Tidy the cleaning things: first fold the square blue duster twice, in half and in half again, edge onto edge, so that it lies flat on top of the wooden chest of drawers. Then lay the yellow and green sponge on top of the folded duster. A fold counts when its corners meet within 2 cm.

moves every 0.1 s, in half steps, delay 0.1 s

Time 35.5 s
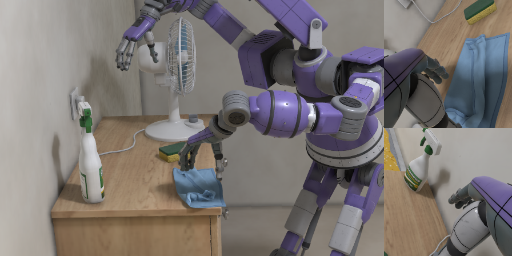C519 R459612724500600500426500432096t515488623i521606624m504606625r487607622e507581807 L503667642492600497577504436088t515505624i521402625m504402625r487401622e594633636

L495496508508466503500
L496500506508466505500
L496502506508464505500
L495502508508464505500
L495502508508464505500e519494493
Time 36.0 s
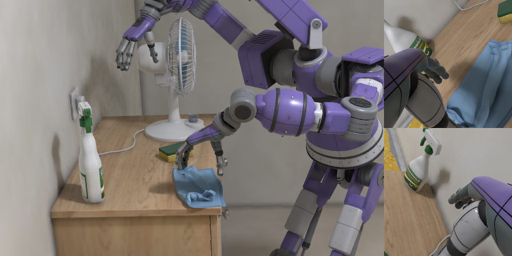C519 R459612723500600500426500432096t515488623i521606624m504606625r487607622e507581807 L502667645490600500593509465088t515505624i521402625m504402625r487401622e600633634

L495500508508464505500e521488493
L496502506508464505500
L496502506508464505500
L495500508508464505500
L495500508508464505500
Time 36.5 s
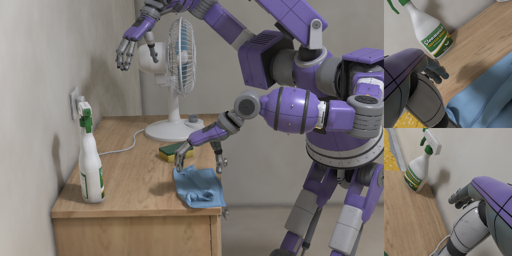C519 R459612723500600500426500432096t515488623i521606624m504606625r487607622e507581807 L501667646485599503599515498088t515505624i521402625m504402625r487401622e604631633

L495502508508464503500
L495504508508462503500
L495502508508464503500
L493502508508464505500e490498503
L493502508508464505500e484498505
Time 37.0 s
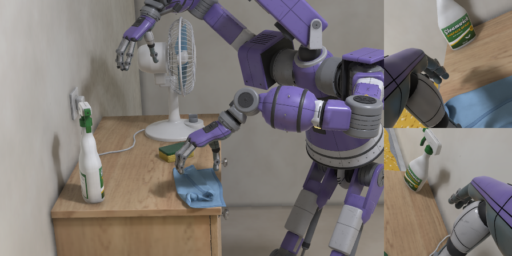C519 R459612723500600500426500432096t515488623i521606624m504606625r487607622e507581807 L499667648481598505594517531088t515505624i521402625m504402625r487401622e604631633

L495500508508464505500e484500505
L495502508508464505500
L495500508508464505500
L495502508508464503500
L495502508508464503500
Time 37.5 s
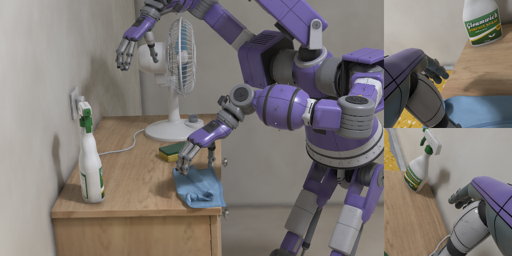C519 R459612724500600500426500432096t515488623i521606624m504606625r487607622e507581807 L498667650476597504577517561088t515505624i521402625m504402625r487401622e599632634

L493502510508464503500
L493500510508464503500
L495500508508464503500e467496516
L495502508508464503500e469494516
L495502508508464503500
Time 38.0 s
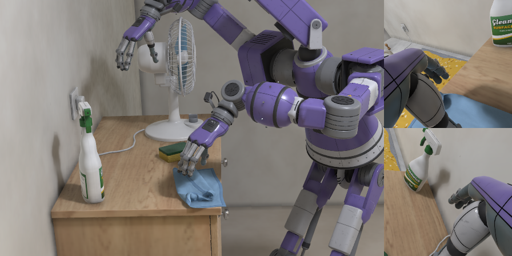C519 R459612723500600500426500432096t515488623i521606624m504606625r487607622e507581807 L496668652472596503553513584088t515505624i521402625m504402625r487401622e591633638

L495502508508464503500
L495502508506464502500
L495502508506466502500
L495502508506470502500
L496502506506478500500
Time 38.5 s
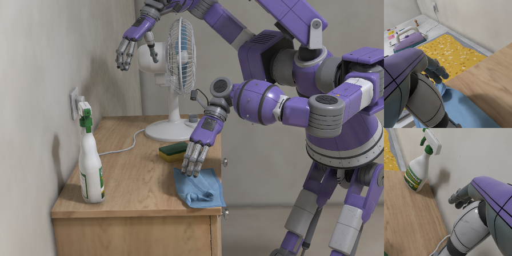C519 R459612724500600500426500432096t515488623i521606624m504606625r487607622e507581807 L495668654469595500522508597088t515505624i521402625m504402625r487401622e582633643

L498500504504486500500
hold
L500500500
hold
hold
L490510503500500502500
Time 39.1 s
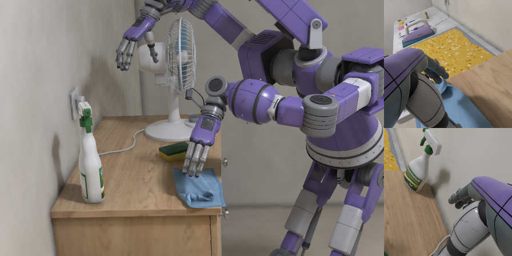C519 R459612723500600500426500432096t515488623i521606624m504606625r487607622e507581807 L494668655469595499514506599088t515505624i521402625m504402625r487401622e579634645

L479520507500498504500
L465536514497498508500e479514519
L457546517497498510500
L463550513499498508500
L475546510500498506500
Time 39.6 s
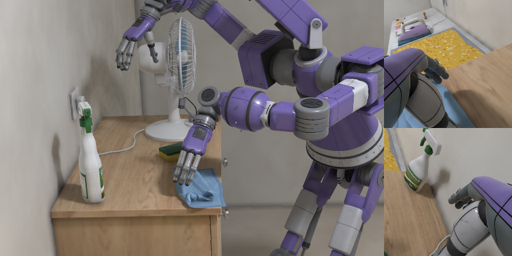C519 R459612724500600500426500432096t515488623i521606624m504606625r487607622e507581807 L487676658464593498512507599088t515505624i521402625m504402625r487401622e575637649

L488538505
L500526502
L514516503500502500500
L528508504500506500500
L542506507500508500500e532500472
